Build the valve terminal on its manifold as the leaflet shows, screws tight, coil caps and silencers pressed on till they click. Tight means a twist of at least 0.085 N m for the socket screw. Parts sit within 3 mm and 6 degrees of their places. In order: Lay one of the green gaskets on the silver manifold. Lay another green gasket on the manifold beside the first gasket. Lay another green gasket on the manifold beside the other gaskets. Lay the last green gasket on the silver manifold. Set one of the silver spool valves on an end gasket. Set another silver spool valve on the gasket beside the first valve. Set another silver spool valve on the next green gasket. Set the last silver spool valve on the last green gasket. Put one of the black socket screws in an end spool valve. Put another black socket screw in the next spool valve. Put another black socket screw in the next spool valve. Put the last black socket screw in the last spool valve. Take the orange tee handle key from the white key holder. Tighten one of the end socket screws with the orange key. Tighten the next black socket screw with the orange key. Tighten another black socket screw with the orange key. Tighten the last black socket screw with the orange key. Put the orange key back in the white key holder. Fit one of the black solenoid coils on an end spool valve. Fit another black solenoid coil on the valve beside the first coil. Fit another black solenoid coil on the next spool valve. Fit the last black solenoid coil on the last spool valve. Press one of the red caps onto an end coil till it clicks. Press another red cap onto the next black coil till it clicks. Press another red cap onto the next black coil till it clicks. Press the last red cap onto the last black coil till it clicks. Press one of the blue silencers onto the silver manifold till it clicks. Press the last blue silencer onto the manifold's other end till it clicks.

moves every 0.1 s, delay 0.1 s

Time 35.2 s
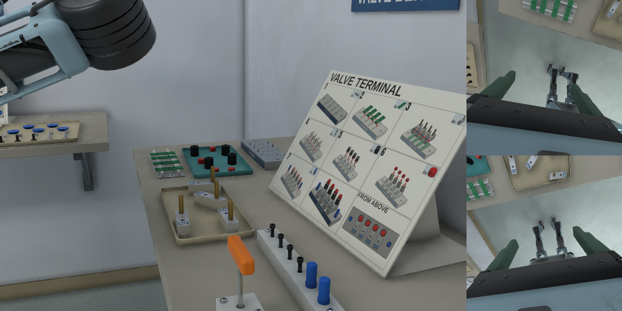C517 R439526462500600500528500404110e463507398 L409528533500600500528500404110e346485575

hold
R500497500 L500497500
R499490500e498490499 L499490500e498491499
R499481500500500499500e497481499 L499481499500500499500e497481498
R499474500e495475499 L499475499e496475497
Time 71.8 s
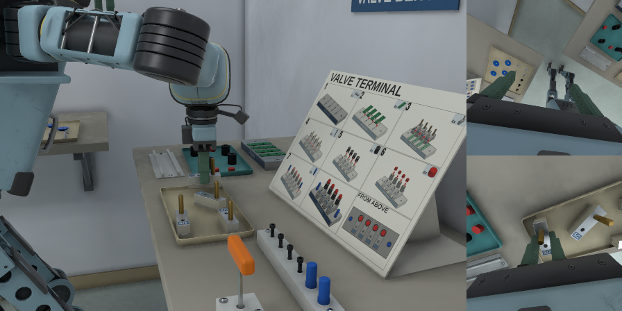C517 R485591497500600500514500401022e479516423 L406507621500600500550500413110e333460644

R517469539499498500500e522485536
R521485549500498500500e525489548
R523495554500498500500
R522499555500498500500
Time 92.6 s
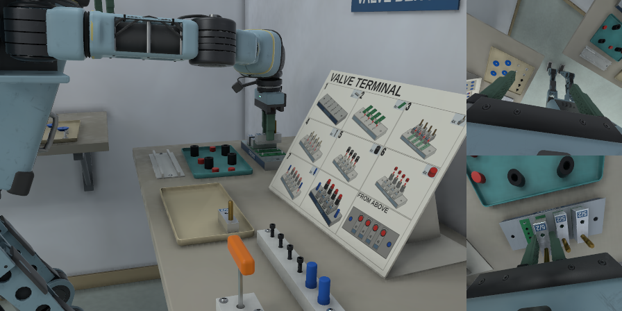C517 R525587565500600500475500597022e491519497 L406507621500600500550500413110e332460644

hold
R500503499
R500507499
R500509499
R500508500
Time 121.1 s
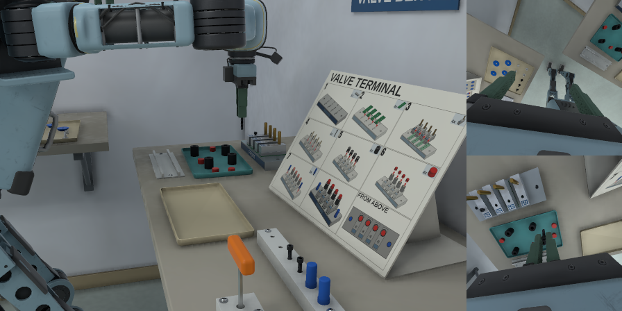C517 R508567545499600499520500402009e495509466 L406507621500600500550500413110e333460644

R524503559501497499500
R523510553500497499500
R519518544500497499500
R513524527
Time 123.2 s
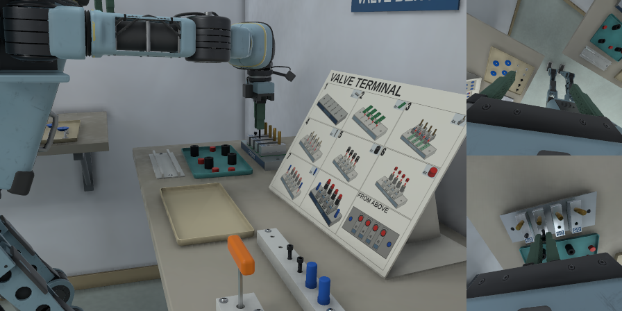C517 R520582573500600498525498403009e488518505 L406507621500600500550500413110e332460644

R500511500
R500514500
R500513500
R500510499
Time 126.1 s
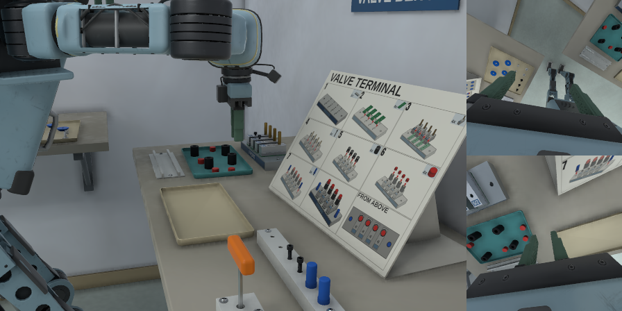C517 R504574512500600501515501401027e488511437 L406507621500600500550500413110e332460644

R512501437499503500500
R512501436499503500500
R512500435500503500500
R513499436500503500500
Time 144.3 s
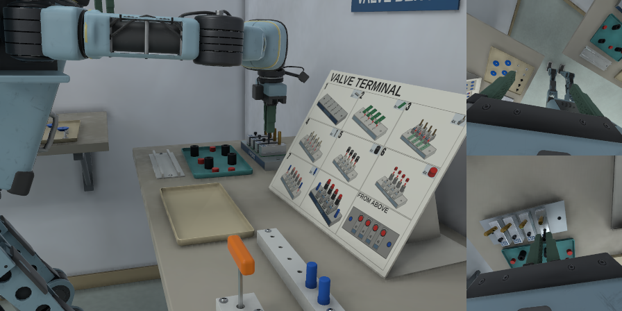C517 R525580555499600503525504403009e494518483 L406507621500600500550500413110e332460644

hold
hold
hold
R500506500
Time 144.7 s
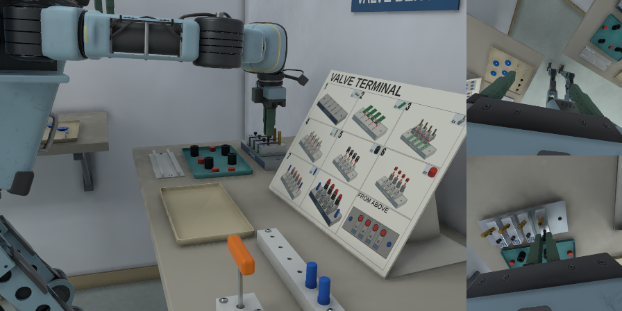C517 R525581555499600503525504403009e494519483 L406507621500600500550500413110e332460644

R500511500e500502504
R500514500
R501512501
R500510500
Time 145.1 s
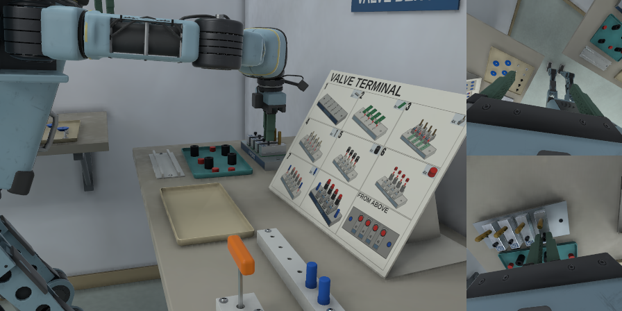C517 R525586555499600503525504403009e494519483 L406507621500600500550500413110e332460644

R500505500
hold
hold
R500501500
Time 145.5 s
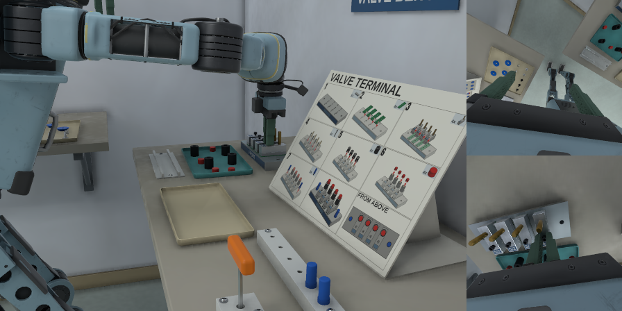C517 R525588555499600503525504403009e494521484 L406507621500600500550500413110e332460644

hold
R500500500
hold
R500500500500500500515
R500500500500500500511
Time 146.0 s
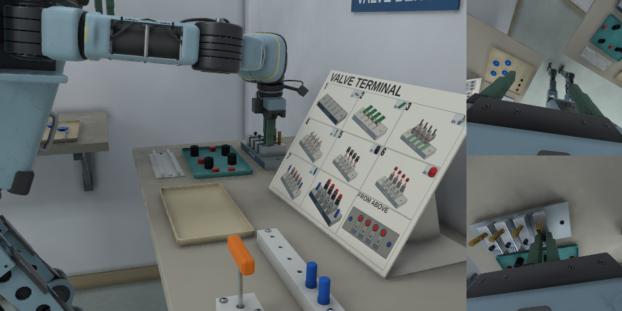C517 R525588555499600503525504403009e494521484 L406507621500600500550500413110e332460644

hold
hold
hold
hold
R499481500
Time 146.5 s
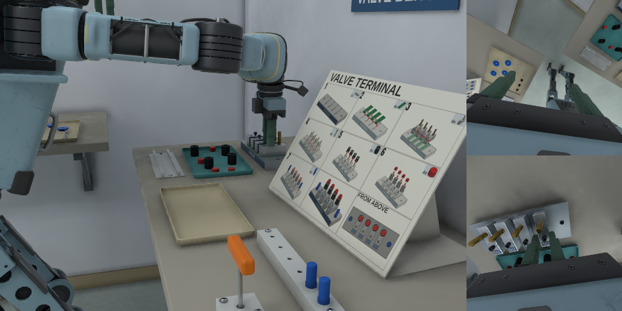C517 R525588555499600503525504403020e494521484 L406507621500600500550500413110e332460644

R498462499
R491451490500503500505
R480455479499506500508
R471468466498511500500
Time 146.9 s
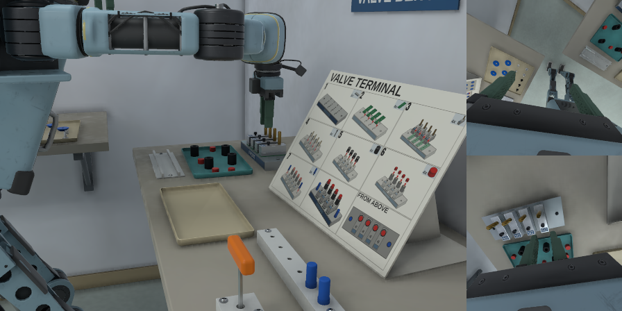C517 R522573552499600503523503403028e495515480 L406507622500600500550500413110e332460644

R464484456498515500506
R463495448498517500500
R466498444498517500500e491495442
R473499440498517501500e486496440
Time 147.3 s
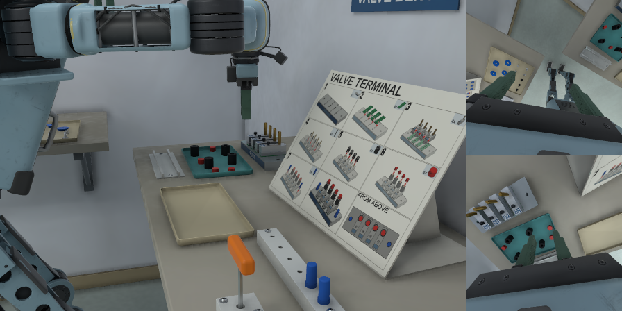C517 R507566533501600501502501400034e494510460 L406507621500600500550500413110e332460644

R480498437499517501500e481499440
R489499434500516501500e474502437
R496500434500515501500e469502440
R500500435500515501500
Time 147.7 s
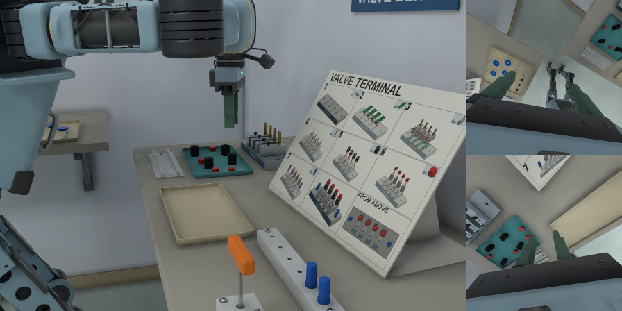C517 R500565506501600501478501402034e486510434 L406507621500600500550500413110e332460644

R501502436499516501500
R502501436499516500500
R503500437499515500500
R503499436500515501500
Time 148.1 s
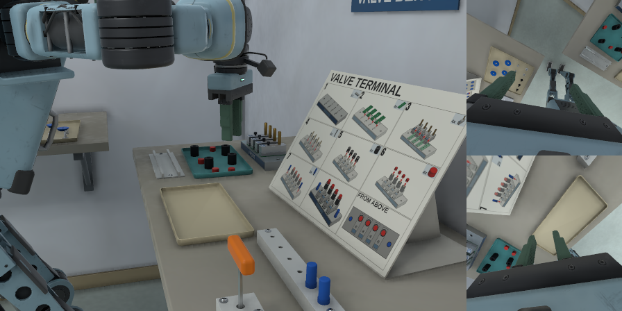C517 R501565479501600500456501410034e469511411 L406507621500600500550500413110e332460644

R503500435500515501500
R503500435499515500500e455505472
R503501436499515500500e459508478
R503500436499515500500
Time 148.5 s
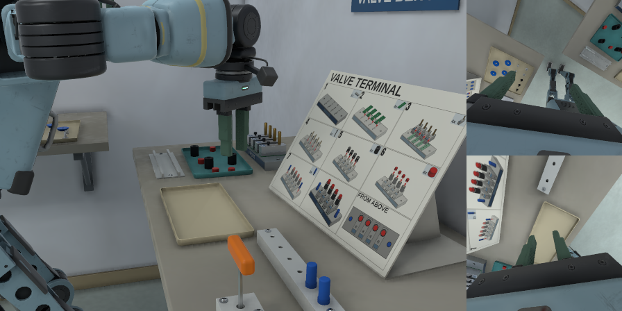C517 R502565451500600500437500422034e450512397 L406507621500600500550500413110e332460644

R503498436500515500500
R502500437500515500500
R502500438499516500500e473503492
R502498437499516500500e480502495
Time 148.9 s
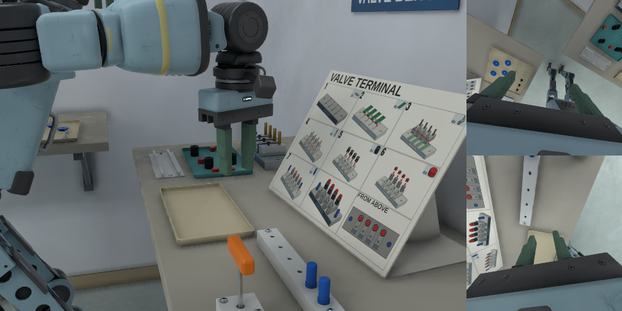C517 R502565424500600501421500438034e434514391 L406507621500600500550500413110e332460644

R502497436499515500500e482501496
R502498436499514500500e489501498
R502500438500514500500e494501499
R502502439500513500500e499501500
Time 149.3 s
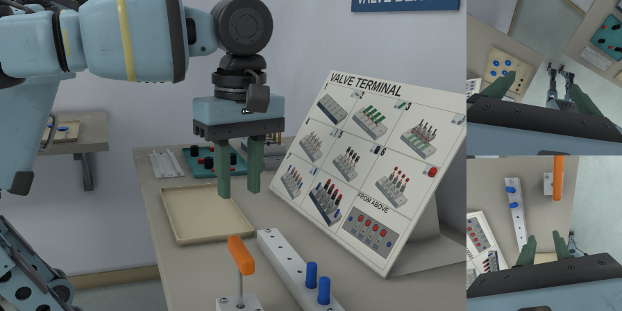C517 R503564396500600500409500458034e427515390 L406507621500600500550500413110e332460644

R502503444499512499500
R502508459499510500500
R501511475499508500500
R501509489
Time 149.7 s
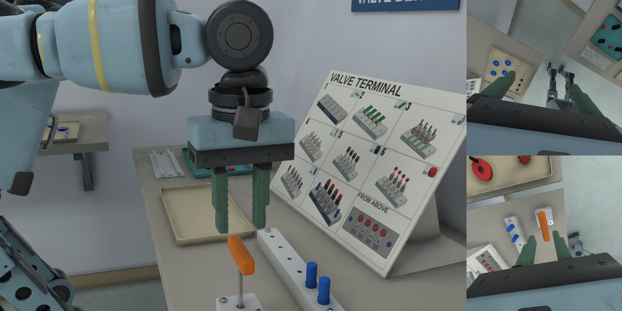C517 R503567375500600501404500473034e427515390 L406507621500600500550500413110e332460644

hold
hold
hold
hold
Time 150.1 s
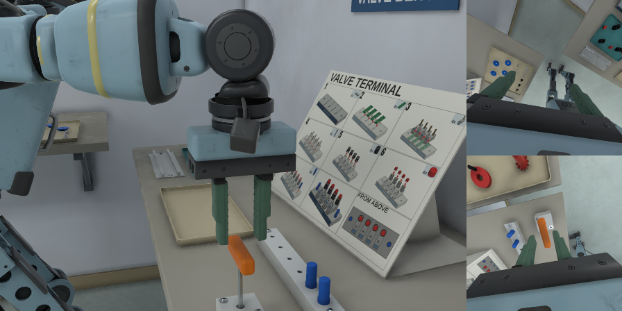C517 R503568374500600500403500475034e428515390 L406507621500600500550500413110e332460644

R501514500
R500529500e502507500
R500534501
R500531501
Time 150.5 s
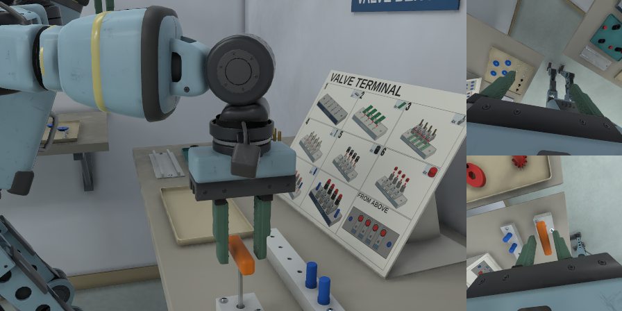C517 R503576374500600500403500475034e428516390 L406507621500600500550500413110e332460644

R499520500500501500500
R499508500
R500502501
hold
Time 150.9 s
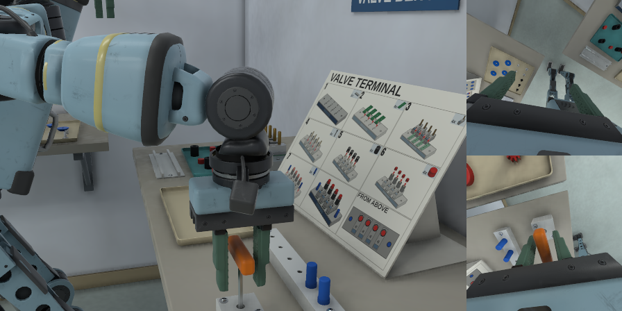C517 R503583374500600500403500476034e429517390 L406507621500600500550500413110e332460644

R500500500
R500500500500500500466
hold
hold
hold
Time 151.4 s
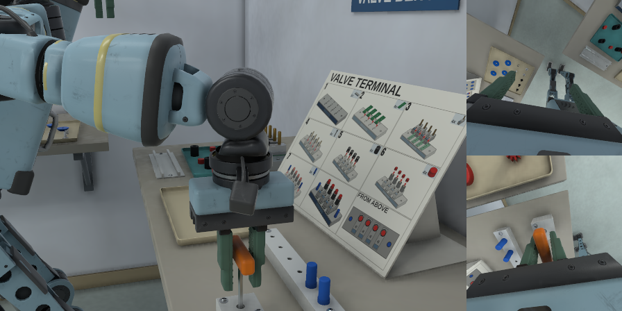C517 R503583374500600500403500476016e429517390 L406507621500600500550500413110e332460644

hold
hold
R500483500
R499465500
R499450503500499500500e496495499
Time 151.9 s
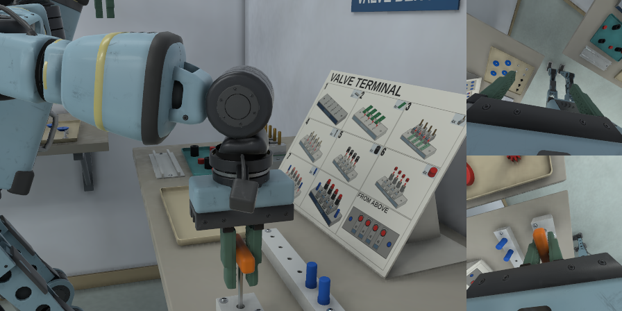C517 R503581374500600500403500476015e428516390 L406507621500600500550500413110e332460644

R499446511500497500500e499496499
R499458531500491500500e498496499
R499477551500484501500e498500500
R498491562500481501500
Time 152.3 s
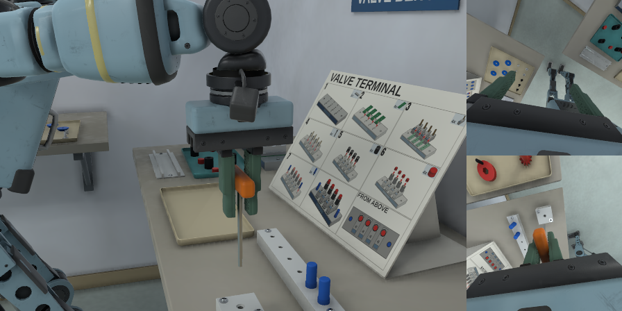C517 R503560380501600500405501470015e426514389 L406507621500600500550500413110e332459644

R498497566500481500500
R497499567501481500500
R498501568501481501500e515501503
R499501568501481501500e522502505
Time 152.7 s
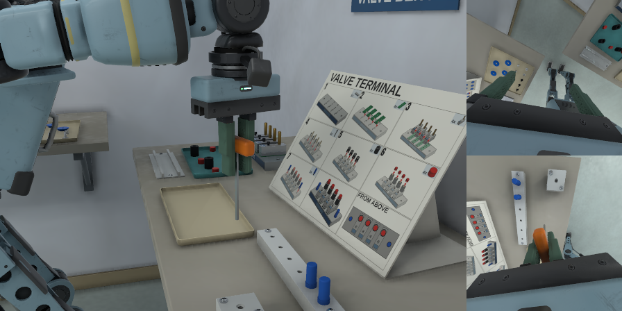C517 R502558407501600499416500445015e428514390 L406507621500600500550500413110e332460644

R501500569501481500500e527499507
R499500568501481500500e532498510
R497500567501481500500
R497500566501481500500
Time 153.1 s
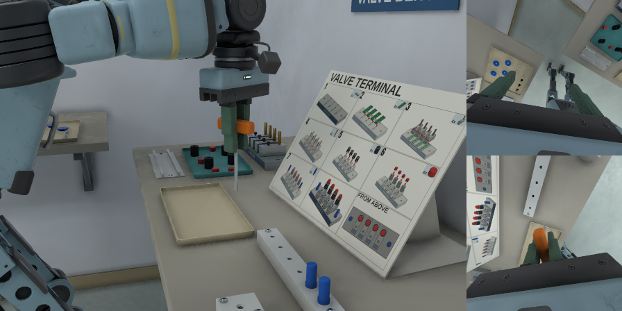C517 R502558436500600499435500424015e439514393 L406507621500600500550500413110e332460644

R498501566500481501500
R499501566500481501500
R499501565501481500500
R498500565501481500500
